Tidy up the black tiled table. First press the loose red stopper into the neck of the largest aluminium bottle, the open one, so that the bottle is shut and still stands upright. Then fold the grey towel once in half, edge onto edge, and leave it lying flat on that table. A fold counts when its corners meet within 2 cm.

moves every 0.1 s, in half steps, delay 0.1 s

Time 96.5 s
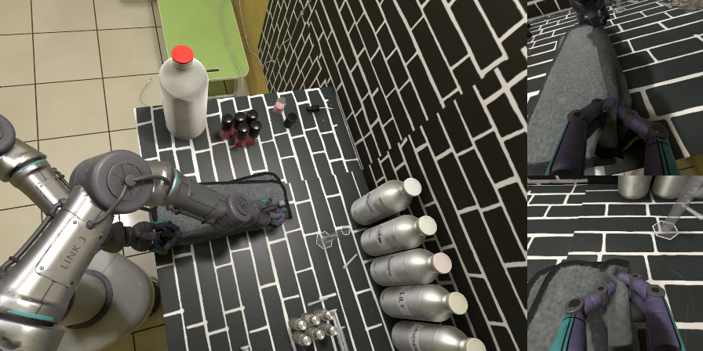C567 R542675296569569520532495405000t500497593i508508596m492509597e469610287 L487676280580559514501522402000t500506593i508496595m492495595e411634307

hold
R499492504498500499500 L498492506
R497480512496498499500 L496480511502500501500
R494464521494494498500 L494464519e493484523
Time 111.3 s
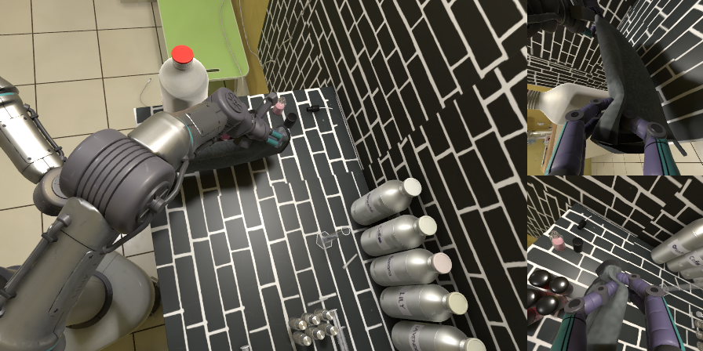C567 R533641327569570519559461429000t500497593i508506596m492507596e479582279 L478642312567544560492584447000t500503592i508494595m492495595e411604321

L499498504506500502500
R498502499 L500502500
R499506497 L500512496
R501512498 L500522494
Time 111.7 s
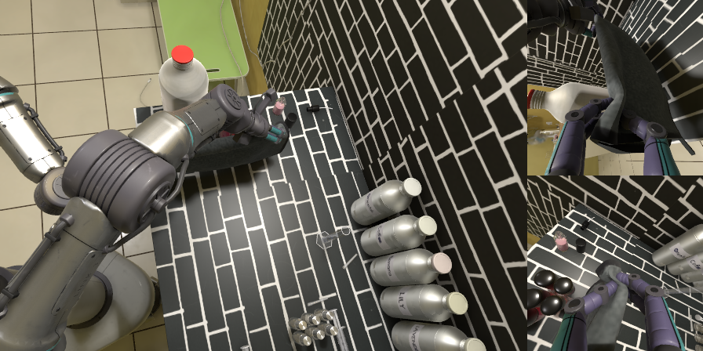C567 R533641329569569520560460431000t500497593i508506596m492507596e479583279 L478642313566543562491586450000t500503592i508494595m492495595e411603321

R501520498 L503528493500502500500
R500524496 L503532488e505524493
R500526494 L504532484e509526489
R500530494 L504530484e510524487
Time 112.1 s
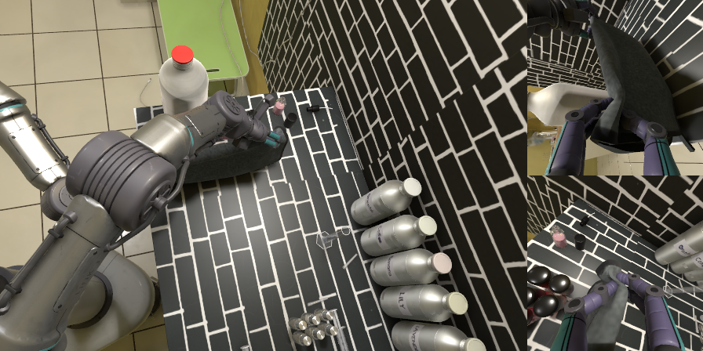C567 R533646328569569520560460431000t500497593i508506596m492507596e479585280 L478648310567543561491586450000t500503592i508494595m492495595e412607320

R502530494498500499500 L504528484499502502500
R503530493 L502530484
R504528484502500501500 L504530480496502500500
R506528474504502501500 L505528476492502499500
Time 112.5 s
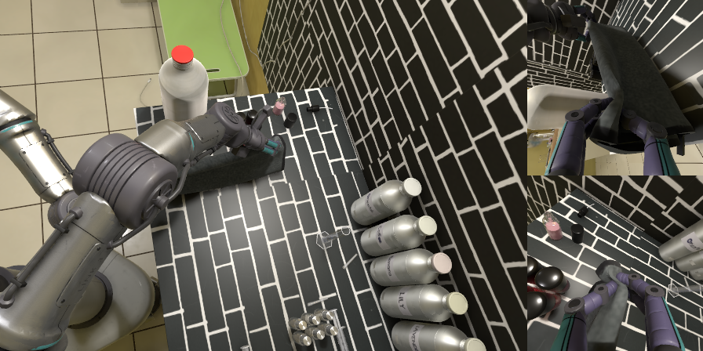C567 R533653326569570520560460431000t500497593i508506596m492507596e479589281 L479655307567544560490586449000t500503592i508494595m492495595e414612317

R509530467504504500500e485510511 L507528473489502500500
R509530461504506500500 L508528469486502498500
R511530457506506502500 L508528469484502498500
R514530456509508504500 L509528467480502496500
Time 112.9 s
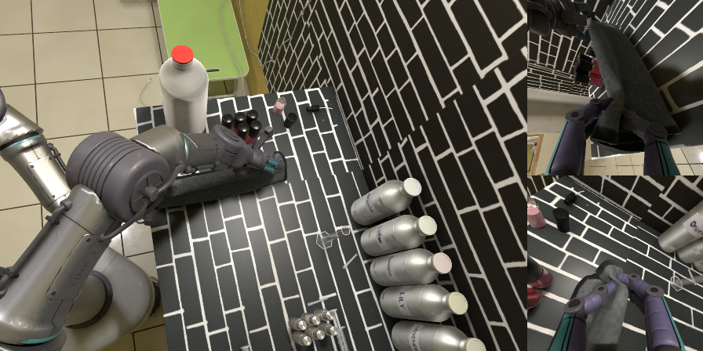C567 R535659319569569520558463427000t500497593i508506596m492507596e476591283 L481661301568548555490580442000t500503592i508494595m492495595e416617313

R512534453511514504500 L508528469474502494500
R509532456514518503500 L508526471471504492500
R509528463517518505500 L507526473469504492500
R509524467520516504500 L507524473466502493500
